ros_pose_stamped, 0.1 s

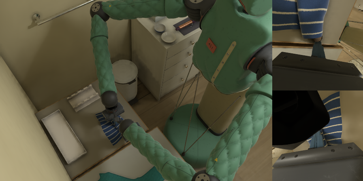R 641 -148 830, 0 21 -98, 100 0 0, 0. L 592 -24 816, -26 -7 -96, -97 0 26, 0. Base. Camera 908 455 2224, -29 -44 -85, -84 55 0
right_pose: {position: {x: 0.6415, y: -0.1483, z: 0.8295}, orientation: {x: -0.702, y: -0.705, z: -0.073, w: 0.074}}
right_gripper: {position: 0.0000}
left_pose: {position: {x: 0.5921, y: -0.0239, z: 0.8158}, orientation: {x: 0.705, y: -0.696, z: -0.068, w: 0.117}}
left_gripper: {position: 0.0000}
base: {forward: 0.0000, left: 0.0000, turn_left: 0.000}

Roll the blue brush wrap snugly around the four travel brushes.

right_pose: {position: {x: 0.6412, y: -0.1483, z: 0.8280}, orientation: {x: -0.702, y: -0.705, z: -0.072, w: 0.075}}
right_gripper: {position: 0.0045}
left_pose: {position: {x: 0.5934, y: -0.0274, z: 0.8164}, orientation: {x: 0.705, y: -0.696, z: -0.068, w: 0.117}}
base: {forward: 0.0000, left: 0.0001, turn_left: 0.000}
